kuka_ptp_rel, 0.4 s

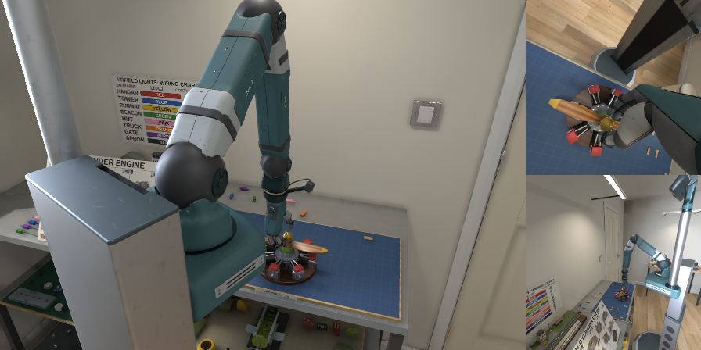R joints -17 46 125 9 -168, 438 94 130, 60 5 -80, -80 -7 -60, 34, tips 15 22 125, 24 71 125, 7 71 125. Torso joints 838. Base. Camera -278 -458 794, 66 59 -47, 66 -75 -1

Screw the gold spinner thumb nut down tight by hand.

PTP_REL {A1 0.03, A2 0.20, A3 -0.08, A4 -0.12, A5 -0.34}
GRIP(20.8)
SET_thumb({thumb_x -0.1, thumb_y 9.7, thumb_z -0.1})
SET_index({index_x 0.0, index_y -9.3, index_z 0.0})
SET_middle({middle_x 0.0, middle_y -8.1, middle_z 0.0})
